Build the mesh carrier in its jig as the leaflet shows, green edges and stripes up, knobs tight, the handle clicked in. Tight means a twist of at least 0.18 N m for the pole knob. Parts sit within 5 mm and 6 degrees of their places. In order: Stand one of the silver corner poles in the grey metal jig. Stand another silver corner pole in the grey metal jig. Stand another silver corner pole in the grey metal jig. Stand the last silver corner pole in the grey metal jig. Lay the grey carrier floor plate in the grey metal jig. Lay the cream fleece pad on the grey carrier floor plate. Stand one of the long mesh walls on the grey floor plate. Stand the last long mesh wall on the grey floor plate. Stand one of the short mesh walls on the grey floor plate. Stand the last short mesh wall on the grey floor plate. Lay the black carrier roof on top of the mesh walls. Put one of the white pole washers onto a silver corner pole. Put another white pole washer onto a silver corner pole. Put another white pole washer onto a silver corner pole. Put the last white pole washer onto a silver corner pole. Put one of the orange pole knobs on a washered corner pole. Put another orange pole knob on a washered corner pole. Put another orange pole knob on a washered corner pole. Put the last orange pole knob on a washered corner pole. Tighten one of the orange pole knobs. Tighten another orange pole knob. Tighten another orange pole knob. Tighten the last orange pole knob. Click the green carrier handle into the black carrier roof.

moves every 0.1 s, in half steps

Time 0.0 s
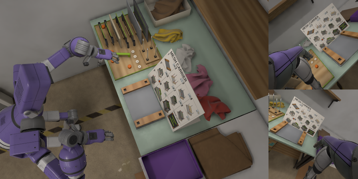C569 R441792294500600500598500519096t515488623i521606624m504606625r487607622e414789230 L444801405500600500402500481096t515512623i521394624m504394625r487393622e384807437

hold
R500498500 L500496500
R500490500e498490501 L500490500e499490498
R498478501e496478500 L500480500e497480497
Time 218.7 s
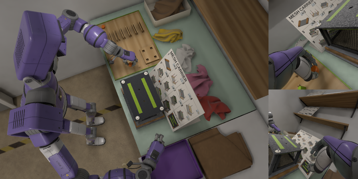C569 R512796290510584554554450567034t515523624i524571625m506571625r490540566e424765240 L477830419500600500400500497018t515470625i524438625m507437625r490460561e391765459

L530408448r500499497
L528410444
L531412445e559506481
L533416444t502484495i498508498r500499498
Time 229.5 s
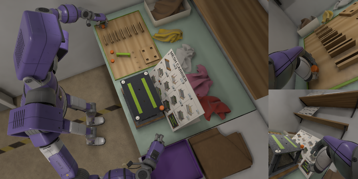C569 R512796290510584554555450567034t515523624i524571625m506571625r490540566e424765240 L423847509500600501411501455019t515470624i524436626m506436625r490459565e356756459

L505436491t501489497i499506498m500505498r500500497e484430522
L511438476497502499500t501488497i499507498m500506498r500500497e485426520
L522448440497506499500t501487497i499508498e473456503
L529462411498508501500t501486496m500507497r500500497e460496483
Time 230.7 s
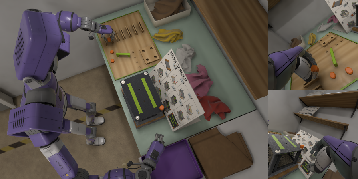C569 R512796290510584554555450567034t515523624i524571625m506571625r490540566e424765240 L441820459501600501405501468018t515470624i524436625m507437625r490457556e345754454

L532468403500510500500
L533468401498508501500
L534468396498508501500
L532466397500510500500
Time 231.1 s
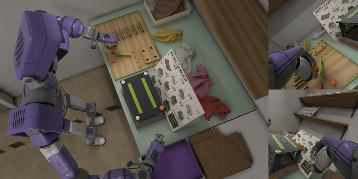C569 R512796290510584554555450567034t515523624i524571625m506571625r490540566e424765240 L448813438500600501403501474018t515470624i524436625m507437625r490457556e353759456

L533466399500510500500
L534470402498508501500
L535474404498508501500
L540472400497508499500
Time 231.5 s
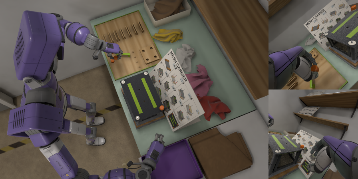C569 R512796290510584554555450567034t515523624i524571625m506571625r490540566e424765240 L455806416500600501402500480018t515470624i524436625m507437625r490457556e371769456

L541472397497510499500
L539472398500510500500e607562441
L538474396500508500500e610552431
L536482397498506501500e601546421
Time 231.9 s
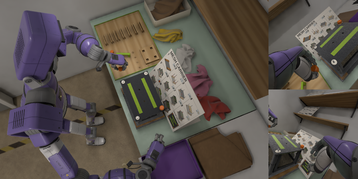C569 R512796290510584554555450567034t515523624i524571625m506571625r490540566e424765240 L464800394501600501401501486018t515470624i524436625m507437625r490457556e394783443

L534490396498506501500
L534496396500506500500
L536500397499506498500
L536506397
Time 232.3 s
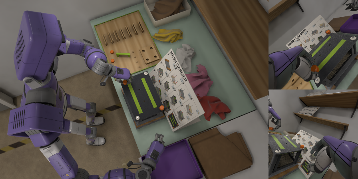C569 R512796290510584554554450567034t515523624i524571625m506571625r490540566e424765240 L471799374500600501400500490018t515469624i524436625m507437625r490457556e412789423

L537506399498504501500
L538502401500506500500
L536502402499506498500e547490423
L534504398e543486423
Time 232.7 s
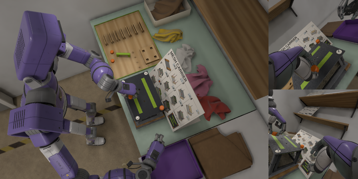C569 R512796290510584554555450567034t515523624i524571625m506571625r490540566e424765240 L480800349500600501400500494018t515469624i524436625m507437625r490457556e423789405

L536504397497504499500
L537502399497504499500
L532504417499504498500e537470445
L525510437e541464474
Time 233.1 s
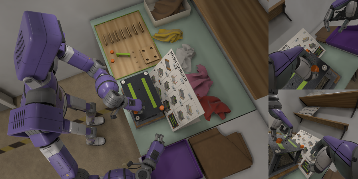C569 R512796290510584554555450567034t515523624i524571625m506571625r490540566e424765240 L487801328501600501400501497018t515469624i524436625m507437625r490457556e431784388

L516518462498502501500e529474492
L506520484e512490502
L502514495t503486496i498508498e503498503
hold
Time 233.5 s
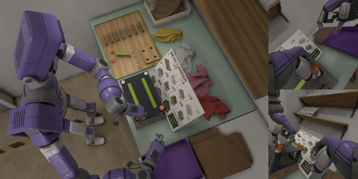C569 R512796290510584554555450567034t515523624i524571625m506571625r490540566e424765240 L489804323500600501400500498018t515470624i524436626m507437625r490457556e435781387

hold
hold
L500500500
L498500501e508492508
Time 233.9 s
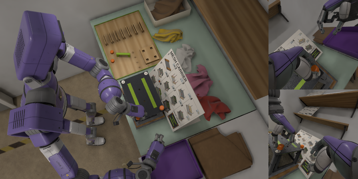C569 R512796290510584554554450567034t515523624i524571625m506571625r490540566e424765240 L489804323500600500400500498018t517470624i524436626m507437625r490457556e435781387

L494500502e512490512
L491498504e508492514
L493500503500500500500e503498507
Le502498504
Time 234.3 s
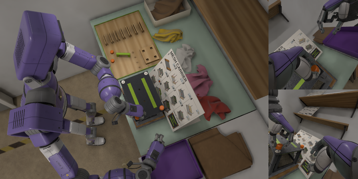C569 R512796290510584554554450567034t515523624i524571625m506571625r490540566e424765240 L488804323501600500400501498018t517470624i524436626m507437625r490457556e437779390

hold
L500502500
L500504500t500486496i499509497
L501506502
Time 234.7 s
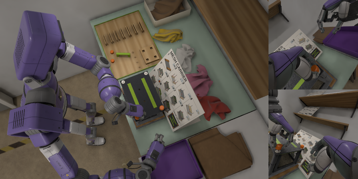C569 R512796290510584554555450567034t515523624i524571625m506571625r490540566e424765240 L488805323500600500400500498018t516470624i524436626m507437625r490457556e437779390

L501508502
L500510500
L499510498
L499508498
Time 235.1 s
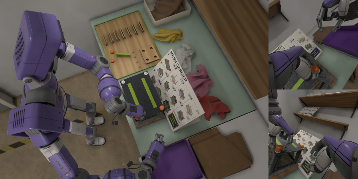C569 R512796290510584554555450567034t515523624i524571625m506571625r490540566e424765240 L488807323500600500400500498018t515470624i524437625m507437625r490457556e436780390

hold
hold
hold
Le493508494
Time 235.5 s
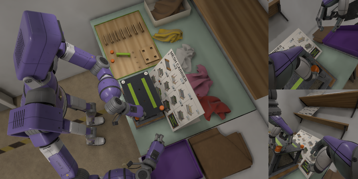C569 R512796290510584554555450567034t515523624i524571625m506571625r490540566e424765240 L488807323501600500400501498018t515470624i524437625m507437625r490457556e436780390

Le478520484
Le467526475
Le468522477
hold
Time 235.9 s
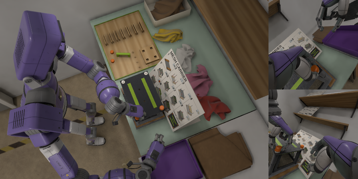C569 R512796290510584554554450567034t515523624i524571625m506571625r490540566e424765240 L488807323500600500400500498018t515470624i524437625m507437625r490457556e431785386

hold
hold
Lt502490497i499506498m500504498
L500498500t500497500i500502500m500501500e509496505
Lt500501500i500499500m500499500
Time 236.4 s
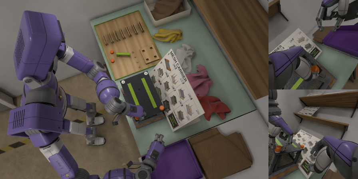C569 R512796290510584554554450567034t515523624i524571625m506571625r490540566e424765240 L488807323500600500400500498019t515470624i524436625m507437625r490457556e431785386

L503498501t500501500i500499500m500499500
L500494500t500502500i500498500m500498500e508492503
L500486500t500502500i500497500m500497500e516486506
L499466503t500506500i500494500m500493500r500501502e529476511
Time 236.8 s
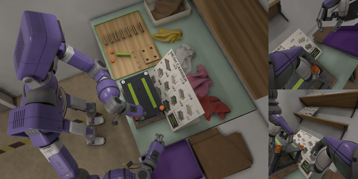C569 R512796290510584554554450567034t515523624i524571625m506571625r490540566e424765240 L488805323501600500400501498024t515473625i525434626m507435625r490457556e433783387

L497454512t500506500i499494500m500493500r500501505e541466524
L482462545500502500500r500501505e527476558
L467482580500506500500r500501506e497500584
L460494600501508502500r500501505e476512600
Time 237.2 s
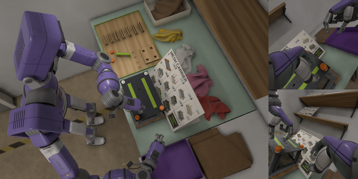C569 R512796290510584554555450567034t515523624i524571625m506571625r490540566e424765240 L484798333501600500400501499035t515478625i524428626m507428625r490459562e437779399

L459500603501506502500r500501504e464512598
L460502604501506502500e456506604
L460504604501506502500e448500607
L459502603501508502500r500500501
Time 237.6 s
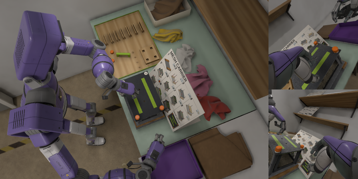C569 R512796290510584554555450567034t515523624i524571625m506571625r490540566e424765240 L476798355501600500400501504036t515479625i524428626m507428625r490460565e428780421

L459500603501508502500
L459498603500506500500
L460498598500506500500
L458506599501508502500
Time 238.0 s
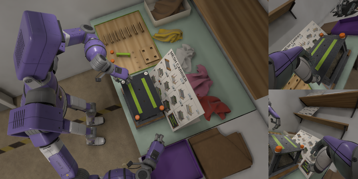C569 R512796290510584554554450567034t515523624i524571625m506571625r490540566e424765240 L467798377501600500400501510036t515479625i524428626m507428625r490460566e412775444

L466512582501506502500
L483508542
L498502510
hold
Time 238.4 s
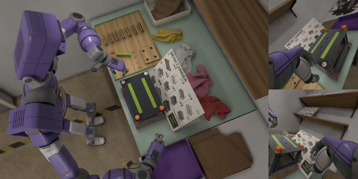C569 R512796290510584554554450567034t515523624i524571625m506571625r490540566e424765240 L462799388500600500401500513036t515479625i524428626m507428625r490460566e401767455

hold
Le496508495
Le487528484
Le478548468
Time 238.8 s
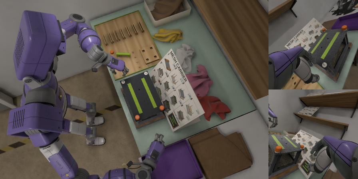C569 R512796290510584554554450567034t515523624i524571625m506571625r490540566e424765240 L462799388500600500401500513036t515479625i524428626m507428625r490460566e400769454

Le473558457
Le472560451
Le472560445
Le472558436
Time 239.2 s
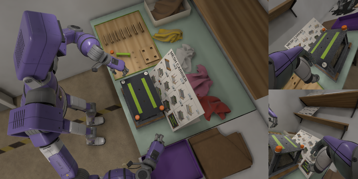C569 R512796290510584554555450567034t515523624i524571625m506571625r490540566e424765240 L462799388500600500401500513036t515479625i524428626m507428625r490460566e394782443

Le475554432
Le485532456
hold
hold
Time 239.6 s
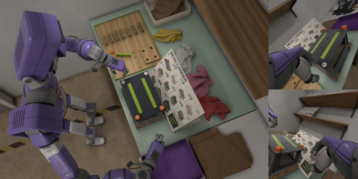C569 R512796290510584554554450567034t515523624i524571625m506571625r490540566e424765240 L462799388500600500401500512036t515479625i524428626m507428625r490460566e390789434

hold
L501514522500502500500
L501530543
L503544566500502500500
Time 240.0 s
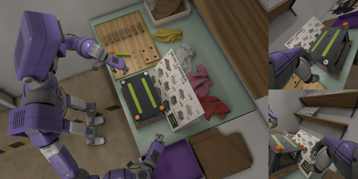C569 R512796290510584554555450567034t515523624i524571625m506571625r490540566e424765240 L463802392500600500401500513036t515479625i524428626m507428625r490460566e386788437

L502552580500504500500
L494556583500506500500
L483556581499508498500
L468556577499508498500
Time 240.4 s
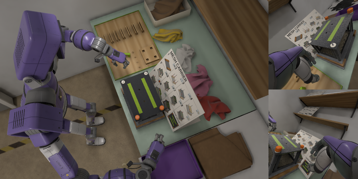C569 R512796290510584554555450567034t515523624i524571625m506571625r490540566e424765240 L461814409500600500402500518036t515479625i524428626m507428625r490460566e372779447

L455560576502510499500e424450526
L452560571502512499500
L454560570500512500500
L454560570500512500500
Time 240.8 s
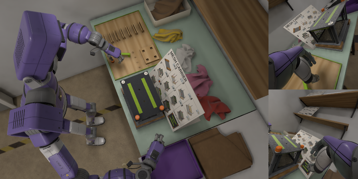C569 R512796290510584554554450567034t515523624i524571625m506571625r490540566e424765240 L451827425500600500404500526036t515479625i524428626m507428625r490460566e358767453

L455562567500510500500
L470552546500508500500
L483542527
L493522509
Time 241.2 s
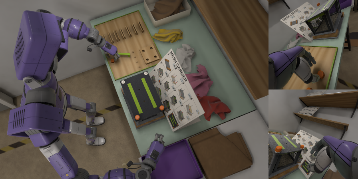C569 R512796290510584554554450567034t515523624i524571625m506571625r490540566e424765240 L444839436500600500405500532036t515479625i524428626m507428625r490460566e356759457

hold
hold
L500500500
L500504500
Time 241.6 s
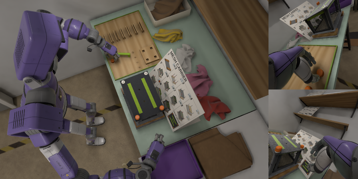C569 R512796290510584554554450567034t515523624i524571625m506571625r490540566e424765240 L444840436500600500405500532036t515479625i524428626m507428625r490460566e356760457

L499520498
L498536496
L498540494
L498536494t500496500i500504500m500503500
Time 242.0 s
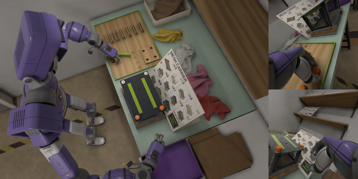C569 R512796290510584554555450567034t515523624i524571625m506571625r490540566e424765240 L443847436500600500405500532036t515479625i524428626m507428625r490460566e357763455

L498522496t500494500i500506500m500505500
L497510499i500506500
Lt500495500i500506500m500505500
L500500500t500495500i500506500m500505500
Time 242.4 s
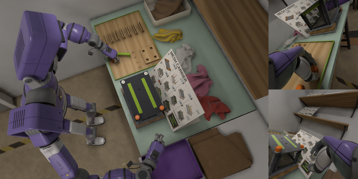C569 R512796290510584554554450567034t515523624i524571625m506571625r490540566e424765240 L443849435500600500405500532023t515472625i524435626m507433625r490460566e357765454

Lt500495500i500506500m500505500
Lt500500499i500502500m500505500
Lt500495498i500503498m500501499
L500496500t501489497i499505498m499503498r500500498
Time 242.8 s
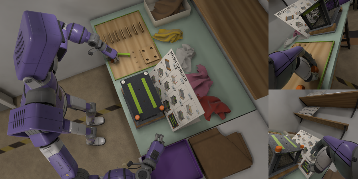C569 R512796290510584554555450567034t515523624i524571625m506571625r490540566e424765240 L443849435500600500405500532020t515472624i524438625m507436625r490460566e357765454

L500476500t501483495i499507497m499504497r500500497
L505452496m499506498
L523440482500496500500t501486496i499508498m500506498r500500497
L542434467500492500500r500500497
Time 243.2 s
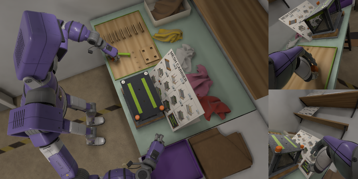C569 R512796290510584554554450567034t515523624i524571625m506571625r490540566e424765240 L447839433500600500405500530018t515470624i524438625m506436625r490460562e356763455

L557432456500488500500i498508498
L564434451500486500500r500500497
L568432446500486500500
L569434448500488500500
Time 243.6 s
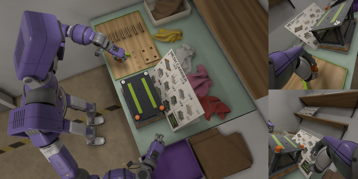C569 R512796290510584554554450567034t515523624i524571625m506571625r490540566e424765240 L461824422500600500402500520018t515470624i524438626m506436625r490460559e364772451

L570436450500486500500r500499497
L568436451500486500500
L567436449500486500500
L567438447500488500500r500499499
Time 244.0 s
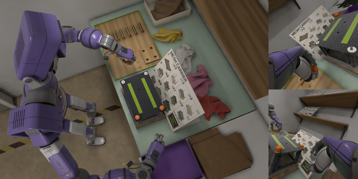C569 R512796290510584554555450567034t515523624i524571625m506571625r490540566e424765240 L475810411500600500400500510018t515470624i524438626m506436625r490459557e384781446

L571440448499488498500
L577444445499486498500
L578464443500488500500
L580482437500492500500
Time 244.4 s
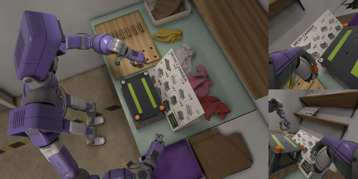C569 R512796290510584554555450567034t515523624i524571625m506571625r490540566e424765240 L492800399500600500400500500018t515470624i524438626m506436625r490458556e407785435

L567498447500496500500
L546510465499498498500
L526518480499498498500
L511520491
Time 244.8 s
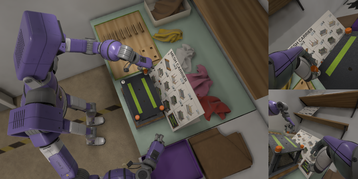C569 R512796290510584554555450567034t515523624i524571625m506571625r490540566e424765240 L501802391500600500400500498018t515470624i524438626m506436625r490458556e418785426

L503514497
hold
hold
hold
L502502506
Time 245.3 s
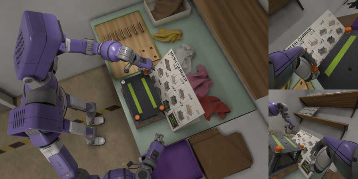C569 R512796290510584554554450567034t515523624i524571625m506571625r490540566e424765240 L501804391500600500400500499018t515470624i524438626m506436625r490458556e417785426

L504504509
L501504508
L499504503
L500504500
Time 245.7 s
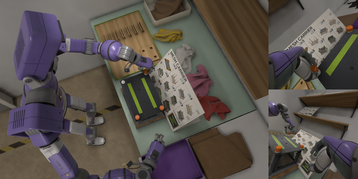C569 R512796290510584554555450567034t515523624i524571625m506571625r490540566e424765240 L502805393500600500400500498018t515470624i524438626m506436625r490458556e417785426

L501506497
L499506498
L498506501
L499508503
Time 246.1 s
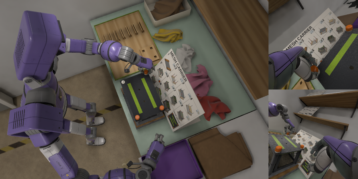C569 R512796290510584554554450567034t515523624i524571625m506571625r490540566e424765240 L502806393501600500400501499018t515470624i524438626m506436625r490458556e416786426

L500510500
L500510500
L500508500
L500504500
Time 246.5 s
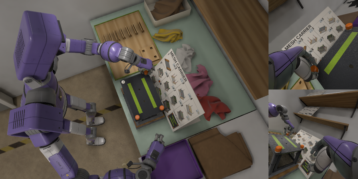C569 R512796290510584554555450567034t515523624i524571625m506571625r490540566e424765240 L502808393500600500400500499018t515470624i524438626m506436625r490458556e416786426

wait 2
Lt501493499i499504499m500503499
L500498500t501500500i500501500m500501500
Lt500501500i500499500m500499500
L500498500t500501500i500498500m500498500
L500494500t500501500i500497500m500497500
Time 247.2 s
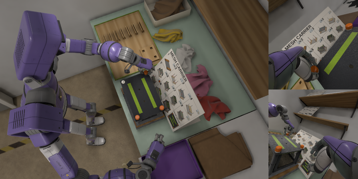C569 R512796290510584554555450567034t515523624i524571625m506571625r490540566e424765240 L502808393500600500400500499022t515472624i524436626m506435625r490458556e416786426

L500486500t500502500i500497500m500497500
L501468502t500507500i500492500m500494500r500501504
L494456507r500501505
L470464531t500504500r500501505
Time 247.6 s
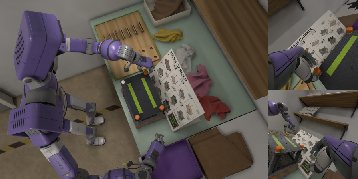C569 R512796290510584554554450567034t515523624i524571625m506571625r490540566e424765240 L501801393501600500400501498033t515477625i524429626m506429625r490459559e418785427

L447486558r500501506
L431508571
L428524570r500501504
L433540566
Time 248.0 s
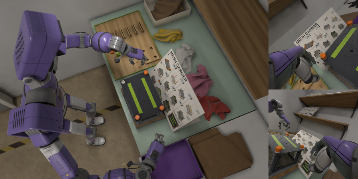C569 R512796290510584554554450567034t515523624i524571625m506571625r490540566e424765240 L487802407501600500400501499036t515479624i524428626m506428625r490460565e402784438

L436550565r500500501
L435552565
L431552567501498502500
L432550564e402476520
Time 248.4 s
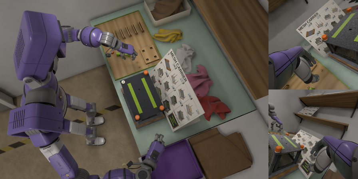C569 R512796290510584554554450567034t515523624i524571625m506571625r490540566e424765240 L473813421500600500400500498036t515479625i524428626m506428625r490460566e380780447

L432552564e405472513
L435552565e413468509
L435552567
L436554569
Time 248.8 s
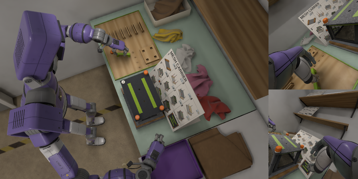C569 R512796290510584554555450567034t515523624i524571625m506571625r490540566e424765240 L460822434500600500400500498036t515479625i524428626m506428625r490460566e361773449

L438554568
L439552566
L441550560
L454544546
